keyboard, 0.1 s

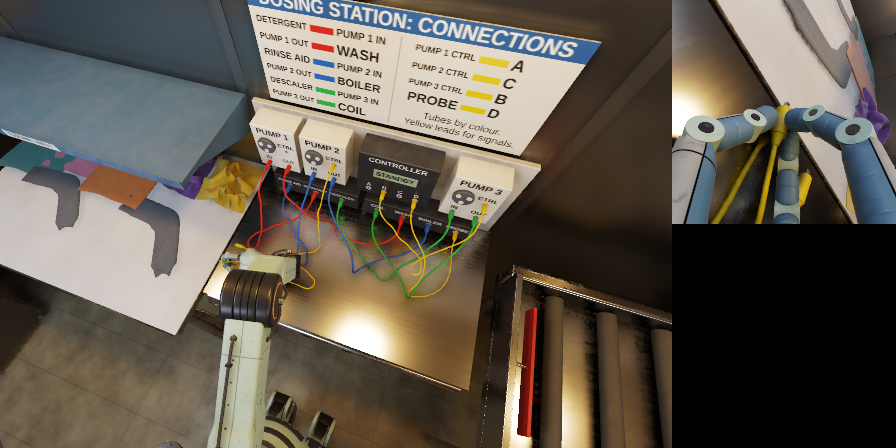R -388 984 403, -90 38 23, 4 -44 90, 9, tips 0 -14 146, 9 4 145, -9 10 145. Base. Camera 1909, -2 88 48, 100 2 0

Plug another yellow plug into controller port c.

> d1 f1 z2 thumb 0 -2 0 index 1 1 0 middle -2 1 0
